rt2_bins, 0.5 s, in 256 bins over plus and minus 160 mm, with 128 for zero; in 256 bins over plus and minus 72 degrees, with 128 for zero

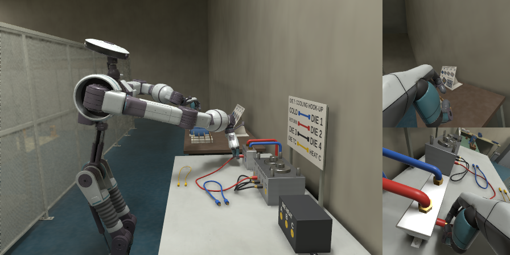R 796 191 49, 22 22 -95, -12 -96 -25, 0, tips 23 46 133, 27 69 136, 9 56 78. L 555 525 314, 51 25 -82, -30 -84 -44, 9, tips 24 -37 133, 26 -79 135, 9 -54 93. Base. Camera 500 -1683 619, 0 98 -19, 100 0 -3

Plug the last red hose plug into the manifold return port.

0 124 128 128 128 128 128 255 128 128 128 128 128 128 128 128 128 128 128 128 128 128 128 236 128 128 128 128 128 128 128 128 128 129 128 128
